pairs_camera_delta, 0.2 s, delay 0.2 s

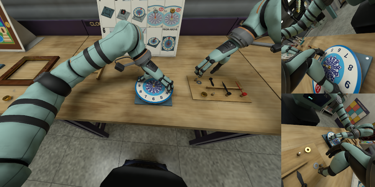R 260 -82 371, 4 56 83, -97 22 -11, 44, tips 13 11 104, 18 67 105, 3 67 105. L 55 -28 395, 5 56 82, -90 -32 28, 81, tips 13 29 91, 18 -107 93, 4 -107 94. Base. Camera 341, -4 -55 -83

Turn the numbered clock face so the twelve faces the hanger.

R: position x=+0 y=+0 z=+0 grip=+1 thumb thumb_x=+0 thumb_y=+0 thumb_z=+0 index index_x=+0 index_y=+1 index_z=+0 | L: position x=+0 y=-7 z=-10 rotation rx=+0.0 ry=-0.2 rz=+0.3 thumb thumb_x=+1 thumb_y=+0 thumb_z=+0 index index_x=+0 index_y=+0 index_z=+0 middle middle_x=+1 middle_y=+1 middle_z=+1 | base forward=+0 left=+0 turn_left=+0.0
